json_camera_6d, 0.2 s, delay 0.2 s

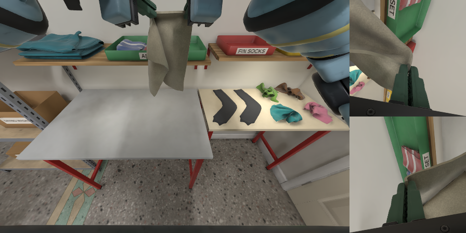R 35 -257 285, -17 -32 93, 1 94 33, 2. L -59 -261 285, 44 -30 85, 0 -94 -33, 3. Base. Head 0 46. Camera 1299, 0 -70 -72
{"right": {"position": [0.035, -0.257, 0.285], "rotation": [0.986, -0.065, 0.156, 0.010, 0.944, 0.329], "gripper": 0.002}, "left": {"position": [-0.059, -0.261, 0.285], "rotation": [-0.898, -0.146, 0.414, 0.000, -0.943, -0.332], "gripper": 0.003}, "base": [0.000, 0.000, 0.000], "head": [0.002, 0.799]}

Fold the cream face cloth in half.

{"right": {"position": [0.025, -0.186, 0.306], "rotation": [0.985, -0.051, 0.163, 0.008, 0.967, 0.253], "gripper": 0.000}, "left": {"position": [-0.069, -0.190, 0.306], "rotation": [-0.898, -0.111, 0.425, -0.003, -0.966, -0.257], "gripper": 0.000}, "base": [0.000, 0.000, 0.000], "head": [0.002, 0.800]}
